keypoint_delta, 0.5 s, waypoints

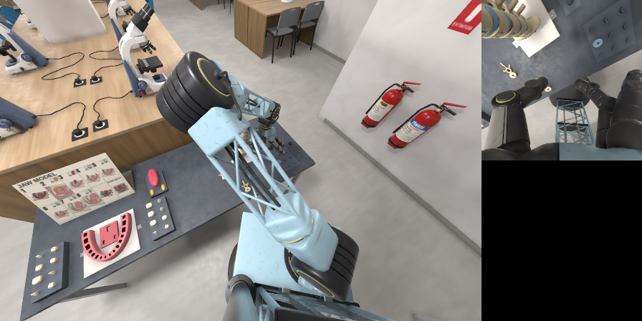R 126 754 575, 1 100 -1, 99 -1 -10, 51, tips 0 -38 176, 30 119 162, 0 36 178, -30 122 159. Camera 998, 0 84 54, 100 0 0

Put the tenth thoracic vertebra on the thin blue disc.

R430634366503502472504499538t500500500i500501498m500500500r500503497
